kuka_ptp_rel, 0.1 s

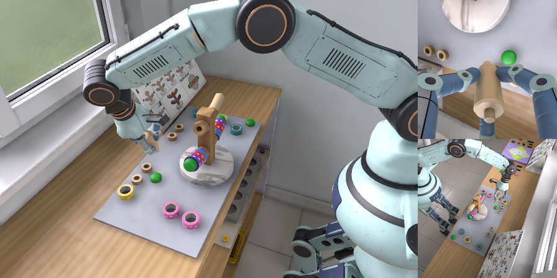R joints -21 48 62 -23 77 -39, 559 134 160, -9 -39 -91, 33 85 -40, 22, tips 0 -18 145, 17 10 146, -17 10 145. Torso joints 255. Base. Camera 147 674 708, 31 -71 -63, -92 -40 -1

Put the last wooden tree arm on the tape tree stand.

PTP_REL {A1 -1.55, A2 -0.36, A3 1.29, A4 -2.34, A5 2.24, A6 0.37}
GRIP(19.3)
